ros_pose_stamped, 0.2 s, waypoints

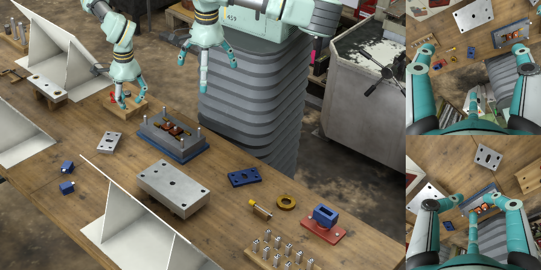R 483 -180 219, 0 0 -100, -97 -24 0, 42, tips 0 -29 147, 25 15 147, -25 14 147. L 478 110 430, 0 0 -100, 0 -100 0, 142, tips 0 82 147, 71 -41 147, -71 -41 147. Camera 1532 830 1243, -64 -44 -63, -57 82 1
right_pose: {position: {x: 0.4831, y: -0.1795, z: 0.2189}, orientation: {x: -0.787, y: 0.617, z: 0.000, w: 0.001}}
right_gripper: {position: 0.0423}
right_thumb: {thumb_x: 0.0000, thumb_y: -0.0293, thumb_z: 0.1468}
right_index: {index_x: 0.0251, index_y: 0.0146, index_z: 0.1467}
right_middle: {middle_x: -0.0252, middle_y: 0.0145, middle_z: 0.1467}
left_pose: {position: {x: 0.4777, y: 0.1101, z: 0.4302}, orientation: {x: -1.000, y: 0.000, z: 0.001, w: 0.000}}
left_gripper: {position: 0.1421}
left_thumb: {thumb_x: 0.0000, thumb_y: 0.0820, thumb_z: 0.1466}
left_index: {index_x: 0.0711, index_y: -0.0410, index_z: 0.1465}
left_middle: {middle_x: -0.0711, middle_y: -0.0410, middle_z: 0.1465}

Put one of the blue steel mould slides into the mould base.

right_pose: {position: {x: 0.5141, y: -0.2001, z: 0.2277}, orientation: {x: -0.845, y: 0.535, z: -0.002, w: -0.003}}
right_gripper: {position: 0.0462}
right_thumb: {thumb_x: 0.0000, thumb_y: -0.0313, thumb_z: 0.1468}
right_index: {index_x: 0.0271, index_y: 0.0156, index_z: 0.1467}
right_middle: {middle_x: -0.0272, middle_y: 0.0154, middle_z: 0.1467}
left_pose: {position: {x: 0.4777, y: 0.1103, z: 0.4302}, orientation: {x: -1.000, y: -0.001, z: 0.000, w: 0.000}}
